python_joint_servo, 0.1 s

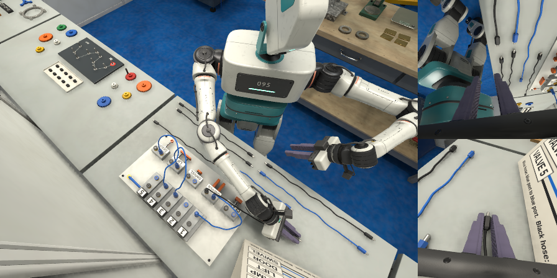R joints 74 -10 -91 37 -68 36 -45, 605 230 867, 21 74 -64, 96 -27 1, 14. L joints 94 70 -91 119 -47 80 -75, 299 165 1004, -34 -57 -75, 86 -52 1, 28. Torso joints 351. Base. Camera 737 -93 1767, -48 -9 -87, -19 98 0
right.servo_j([1.295, -0.172, -1.580, 0.654, -1.182, 0.636, -0.793])
right.gripper.move(0.014)
left.servo_j([1.647, 1.219, -1.583, 2.074, -0.825, 1.390, -1.313])
left.gripper.move(0.028)
torso.move(0.351)
base.move(0.000, 0.000, 0.000)

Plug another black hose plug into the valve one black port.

right.servo_j([1.308, -0.161, -1.592, 0.677, -1.190, 0.635, -0.755])
right.gripper.move(0.000)
